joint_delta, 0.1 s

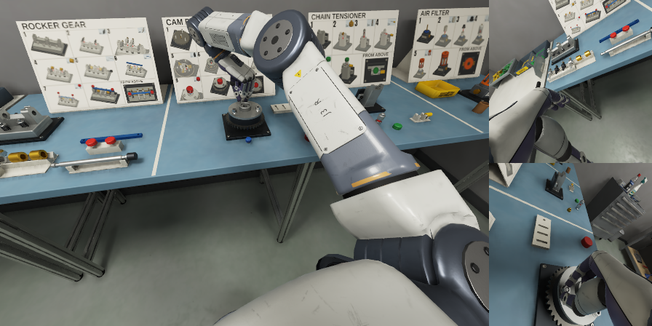R joints 112 12 -144 32 120 -116 139, 639 -341 82, 0 0 -100, -73 -68 0, 2, tips 15 34 124, 16 57 125, 6 45 63, -10 42 56, -22 42 51. L joints 89 92 -50 123 92 -91 32, 400 400 164, 0 0 -100, -100 0 0, 96, tips 15 12 123, 21 -106 124, 4 -106 125, -13 -107 122, -28 -104 102. Torso joints 491. Base. Head -31 46. Camera 120 -41 383, 60 -35 -72, -51 -86 0

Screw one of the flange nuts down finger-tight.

R522513504555483529482499t501505499i500496499m500500500r500500500l501500501 L500500500501500500500500 B500500500
